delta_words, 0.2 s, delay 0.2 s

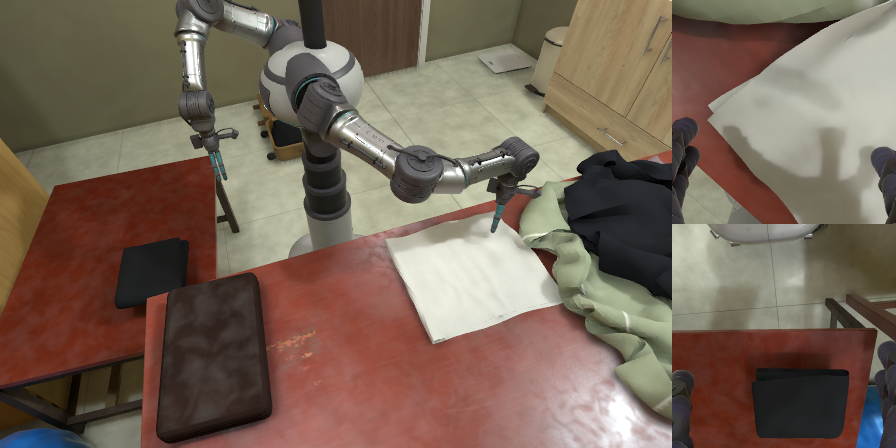R -345 611 782, 0 100 0, 29 0 -96, 83, tips 0 -50 96, 8 49 97, -8 49 97. L 325 682 628, 1 100 3, -43 3 -90, 82, tips 0 48 95, 8 -45 97, -8 -46 97. Camera 1472, -6 74 67, 100 8 0

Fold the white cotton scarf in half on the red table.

R right 0 L left 55 up 15 near 67 tipnear 1 tipleft 1 close 2t500498500m500500500
